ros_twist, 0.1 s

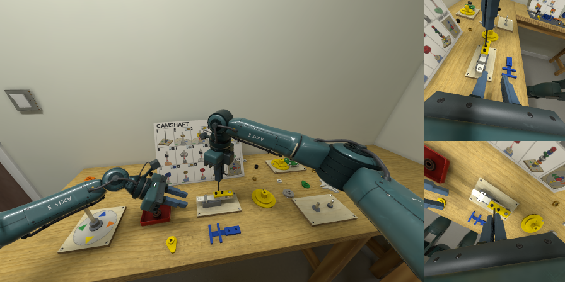R 510 -31 968, -1 0 -100, 81 -59 -1, 4. L 452 90 923, 11 -84 -53, -99 -14 0, 30. Base. Camera 121 -1 1315, 89 -1 -46, -1 -100 0

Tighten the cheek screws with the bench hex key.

right_twist: {linear: {x: -0.005, y: -0.013, z: -0.003}, angular: {x: -0.02, y: 0.00, z: 0.68}}
right_gripper: {position: 0.000}
left_twist: {linear: {x: 0.000, y: 0.000, z: 0.000}, angular: {x: 0.00, y: 0.00, z: 0.00}}
left_gripper: {position: 0.030}
cmd_vel: {linear: {x: 0.000, y: 0.000}, angular: {z: 0.00}}
